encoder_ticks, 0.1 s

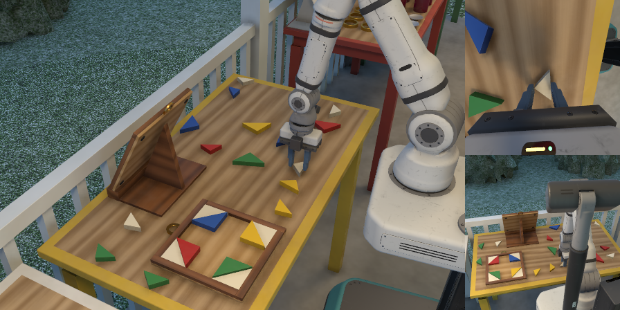R joints 10 30 139 0 11 86, 394 -58 23, 0 0 -100, -99 11 0, 33. Torso joints 505. Base. Camera 142 1140 960, 29 -75 -60, -94 -35 -1
2162,2389,3632,2053,2171,3025,33,505,0,0,2048

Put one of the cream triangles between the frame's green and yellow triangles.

2162,2378,3633,2053,2181,3025,30,505,0,0,2048
